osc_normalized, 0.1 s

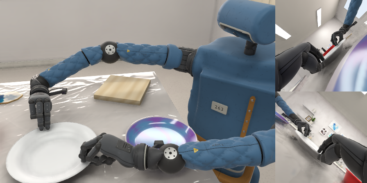R 663 -469 36, 49 55 -67, 36 58 73, 3, tips 17 38 123, 25 59 124, 6 58 124, -14 43 56. L 683 -247 34, 39 -65 -65, -19 63 -75, 3, tips 17 -40 122, 25 -60 124, 6 -59 123, -14 -43 56. Camera 982 119 499, -72 -50 -49, -57 82 0

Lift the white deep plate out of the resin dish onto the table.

[0.000, 0.000, 0.000, 0.000, 0.000, 0.000, 0.85, 0.000, -0.010, -0.007, 0.000, 0.005, -0.006, 0.000, 0.010, -0.001, 0.000, 0.000, 0.000, 0.000, 0.000, 0.000, 0.000, 0.000, 0.000, 0.86, 0.000, 0.009, -0.001, 0.001, -0.006, 0.000, 0.000, -0.013, 0.000, 0.000, 0.000, 0.000]
